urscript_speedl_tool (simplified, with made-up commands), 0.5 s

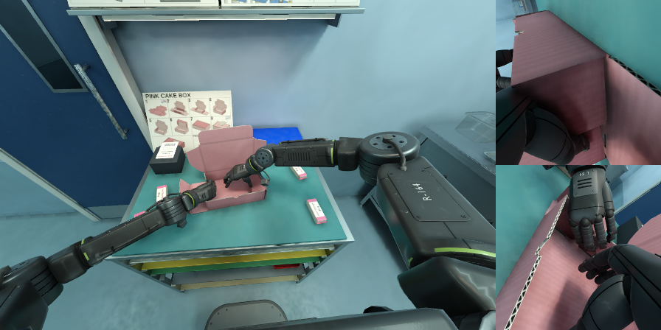R -37 536 403, -3 99 10, -100 -3 2, 81, tips 13 -9 103, 18 89 104, 3 89 105, -11 90 102, -24 88 86. L -163 552 402, -19 53 82, -98 -2 -21, 0, tips 9 -34 103, 17 -44 105, 5 -43 106, -11 -43 101, -23 -42 91. Base. Head -5 46. Camera 1451, 0 72 69, 100 0 0

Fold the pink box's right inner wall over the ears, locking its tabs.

right: speedl(in_tool([-0.016, -0.030, -0.128, -0.07, 0.01, 0.01]), a=5)
right: rq_move(1)
right: set_thumb([0.000, 0.000, 0.000])
right: set_index([0.000, 0.000, 0.000])
right: set_middle([0.000, 0.000, 0.000])
right: set_ring([0.000, 0.000, 0.000])
right: set_little([0.000, 0.000, 0.000])
left: speedl(in_tool([0.000, 0.000, 0.000, 0.00, 0.00, 0.00]), a=5)
left: rq_move(255)
left: set_thumb([0.000, 0.000, 0.000])
left: set_index([0.000, 0.000, 0.000])
left: set_middle([0.000, 0.000, 0.000])
left: set_ring([0.000, 0.000, 0.000])
left: set_little([0.000, 0.000, 0.000])
set_base([0.000, 0.000, 0.000])
set_head([0.00, 0.00])
